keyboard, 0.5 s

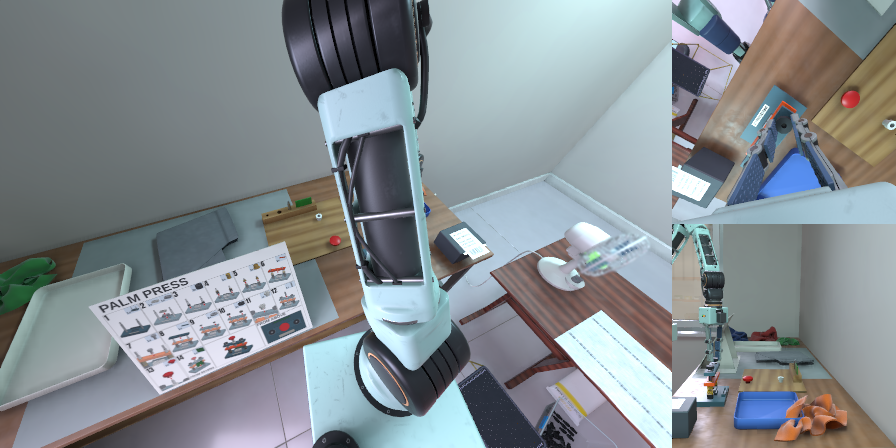R 150 586 423, -1 100 0, -96 -1 28, 26. Base. Camera 736, 0 78 63, 100 0 0

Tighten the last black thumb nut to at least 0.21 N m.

> e1 z14
